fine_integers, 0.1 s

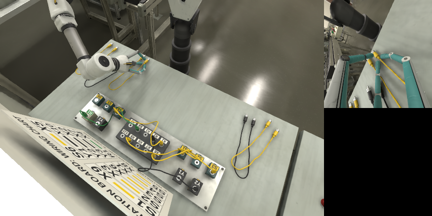R 265 -128 18, -77 18 -61, 60 -14 -79, 20, tips 0 -22 199, 13 7 200, -11 6 199. Base. Camera 772 259 688, -40 -22 -89, -45 89 -2
26453,-12786,1780,-18263,-14546,7121,2031,0,-2170,19926,1304,743,19957,-1143,610,19904,0,0,0

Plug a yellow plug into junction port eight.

25787,-12653,1736,-18196,-14629,7163,2039,0,-2115,19929,1309,758,19953,-1127,584,19888,0,-19,-1
